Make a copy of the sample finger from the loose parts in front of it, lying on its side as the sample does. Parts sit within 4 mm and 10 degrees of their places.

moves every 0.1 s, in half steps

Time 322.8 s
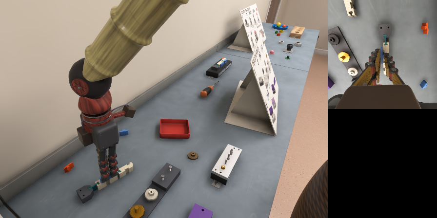C534 R465619350500600500436500577010e540478330

hold
hold
R503494500
hold
R503496500
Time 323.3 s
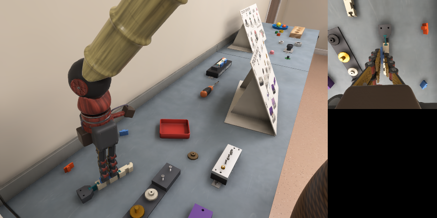C534 R465620350500600500436500577010e540478329

hold
hold
R502498501
R502502501
R502504501
R503506502
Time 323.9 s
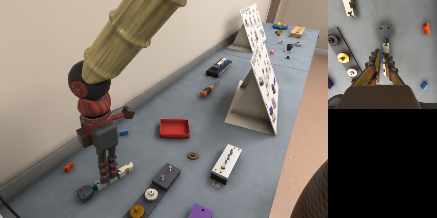C534 R464621350500600500436500577010e539479330

R503512502
R503516500
R503510500
hold
hold
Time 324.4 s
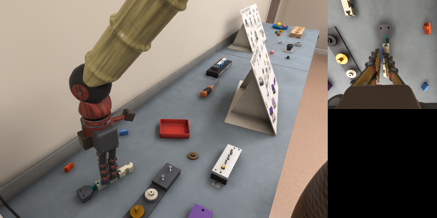C534 R464622350500600501436499577010e538480330

R503500500
R500492500
R496484495
R491478488
R490482487
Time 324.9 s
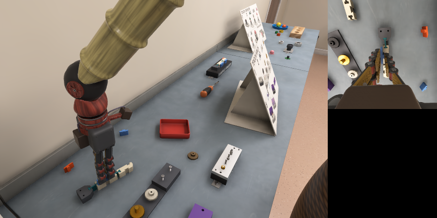C534 R462620348500600500436500577010e539479329

R490492490
R494496495
hold
hold
R504496501
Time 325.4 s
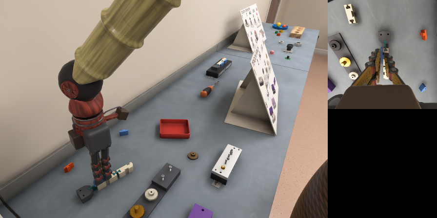C534 R461619347500600500436500577010e538480328

hold
R508498506
R513500510
R514500511
R514498511
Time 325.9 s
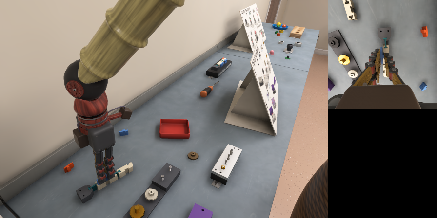C534 R463620349500600500436500576010e539479329

R511498509
R508500506
R505502504
R503504502
R503510502
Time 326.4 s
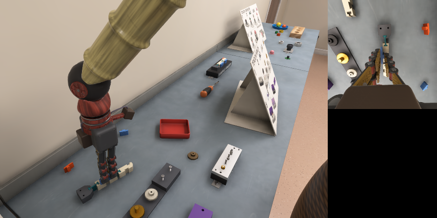C534 R464621350500600500436500577010e539479330

R504516501
R503510500
hold
R502496501
hold
hold
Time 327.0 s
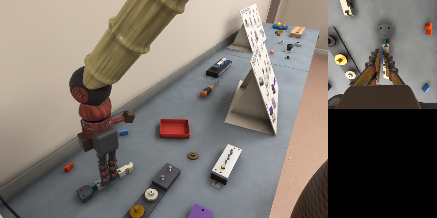C534 R464624350500600500436500576010e538481330

R502502501
R502506501500500500510
R502504501500500500506
hold
hold
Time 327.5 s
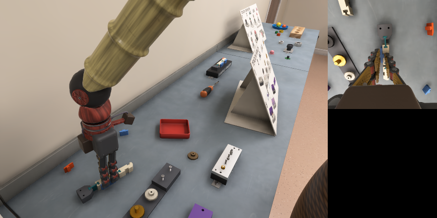C534 R464625350500600500436500577013e537482330

hold
hold
hold
R502486501
R504476501
R509480495
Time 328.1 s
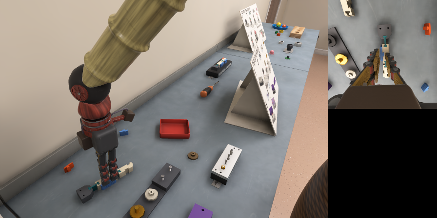C534 R464622350500600500436500577016e538480330

R514494488
R510506490
R502512497
R502514501
R502510501
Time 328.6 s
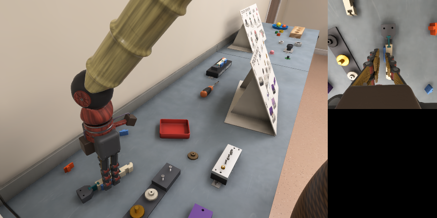C534 R465625348500600500436500576016e538481329

hold
hold
hold
R499480502500502500510
R494460505498508499500
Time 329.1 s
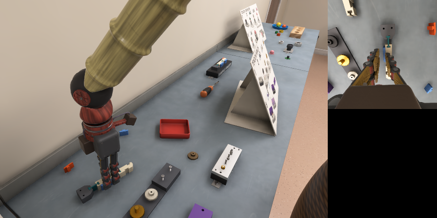C534 R465623348500600500437500577016e538480329

R480454510497536500500
R471466515497566500500
R468480516496586499500
R465488516496596499500
R465490516496598499500
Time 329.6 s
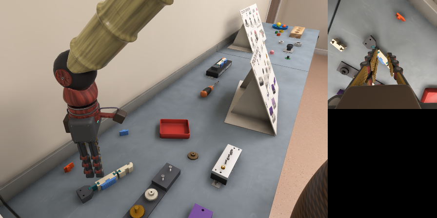C534 R456617352500600498503502600026e537481331

R469492514496598502500
R469492514496598502500
R468494516496598502500
R465496516496598505500
R466496514498598506500
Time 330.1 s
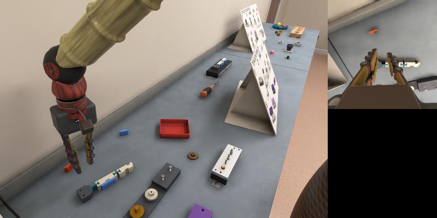C534 R446616356495600496582506557026e534486334

R468496516499598504500
R469498514499598504500
R466498514499598504500
R468500516501596506500
R467502517501584506500
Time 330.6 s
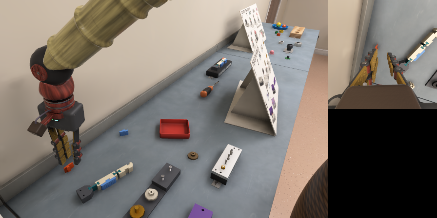C534 R436617360492600503595509470026e530491334

R468504516501566506500
R476508512500540503500
R487514507
R495510504
R500498503502500501500
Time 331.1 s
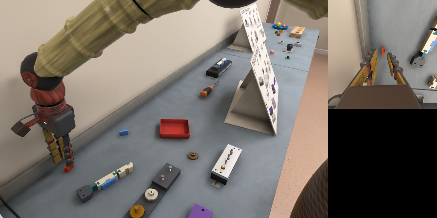C534 R431620363492600505585510448026e526499334

hold
hold
R504514501499502502496
R504530501
R504534501500502500500
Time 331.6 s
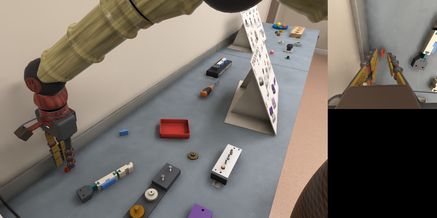C534 R431623363491599505584510446026e526500334

R502524501
R504514501
R504504501500500500477
hold
hold
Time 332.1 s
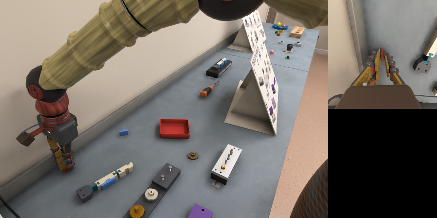C534 R431627363492599506584510446009e525503334

Re490508503
hold
hold
R503484500
R503470500
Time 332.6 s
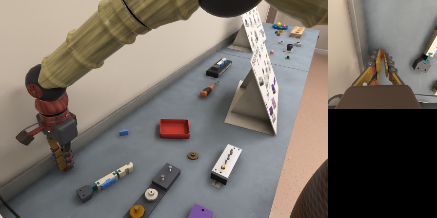C534 R431626363491599506584510446008e525502334

R504456501
R504456501
R502470501
R502488501
hold
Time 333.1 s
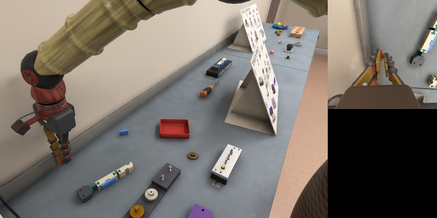C534 R432619363492599506584510446008e526497334

hold
R516480502
R538464504500504500500
R573462510498512499500
R609478516497520498500
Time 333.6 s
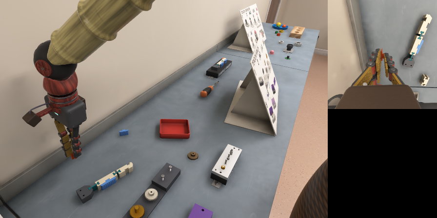C534 R442614364492599506580510441008e532488334

R627488519495524496500
R631496520495526494500
R625506518496524492500
R612512515496522492500
R580516511496514495500
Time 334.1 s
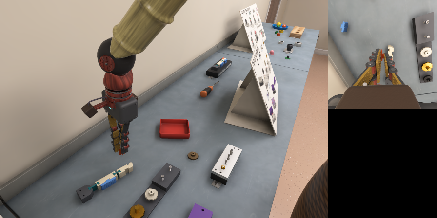C534 R475614369496600503566505425008e547472337

R549518505498506496500
R523520503
R509518502500502500500
R503510500
hold
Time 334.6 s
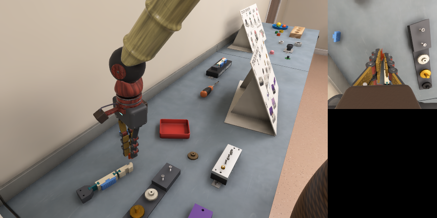C534 R479619369498600503564504423008e548473339

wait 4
R501498498
hold
hold
hold
R496498495
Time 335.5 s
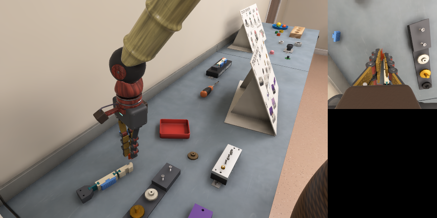C534 R479619369497600503564504423008e548473339

R493500490
R491500485500502500500
R490500487
R493498490500502500500
R498500493
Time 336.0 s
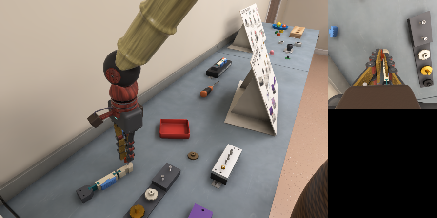C534 R476620366498600503563504423008e546474338

R501502496
R501506498
R502512501
R503516500
R503512500
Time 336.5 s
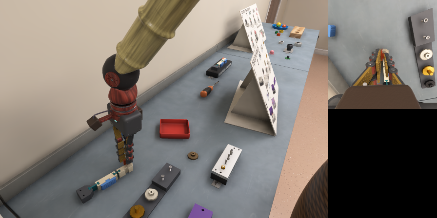C534 R476622366497600503563504422008e545475338

hold
hold
R504504498
R504494498
R504486498
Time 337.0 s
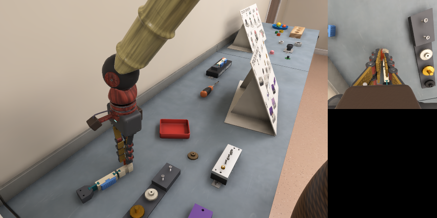C534 R476622366498600503563504422008e545476338

R504480498
R506482499
hold
hold
R500498500
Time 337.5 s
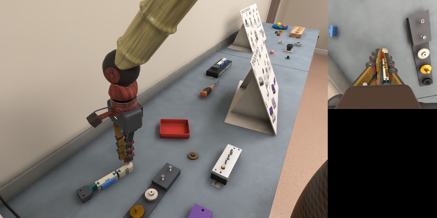C534 R476620366498600503563504422008e546474337

hold
hold
R503498500
R502500501
R502504501
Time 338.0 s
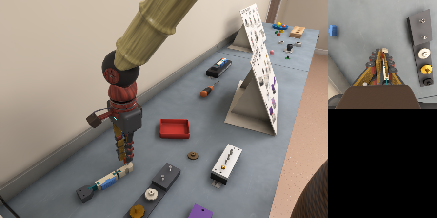C534 R476620366498600503563504423008e546474337

R502506501
R503512500
R503516500
R503510500
hold
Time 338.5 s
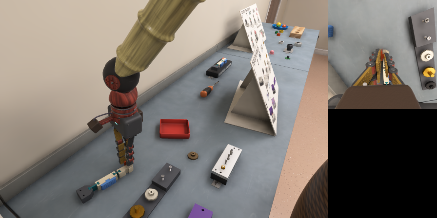C534 R476624366498600503563504422008e544476338

hold
R503496500
hold
R500502500
R500506500500500500510
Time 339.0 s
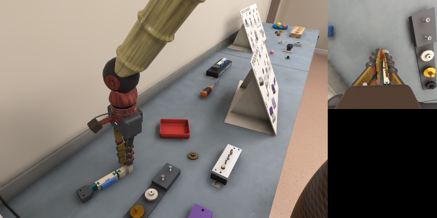C534 R476624366498600503563504422008e544477338

R502504501500500500506
hold
R503496500
hold
hold
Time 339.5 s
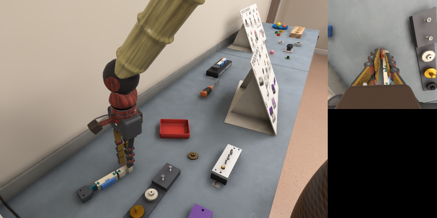C534 R476625366498600503563504422014e544477338

R501494498
R503486500
R502476501
R495480506497500498500
R490494510494500495500
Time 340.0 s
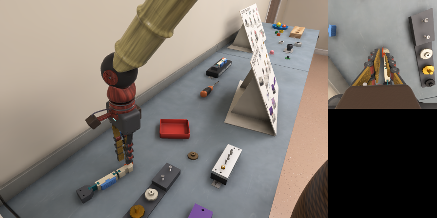C534 R475622367499600501563502422014e544476338

R493510510
R499516504
R503512500
R503506500
R503502500
